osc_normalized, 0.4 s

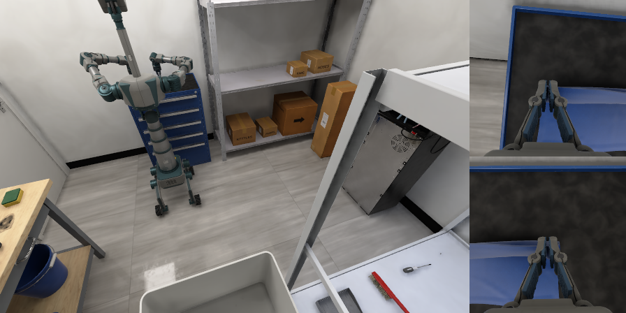R 618 -110 1059, 48 2 -88, 4 -100 0, 4. L 614 111 1060, 49 2 -87, 5 -100 0, 3. Base. Camera -1568 -235 1785, 72 -20 -67, -30 -95 -3

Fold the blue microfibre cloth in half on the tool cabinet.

[-0.368, -0.035, -0.070, 0.010, -0.190, 0.000, 1.00, -0.341, -0.004, -0.075, 0.008, -0.191, -0.006, 1.00, 0.000, 0.000, 0.000]
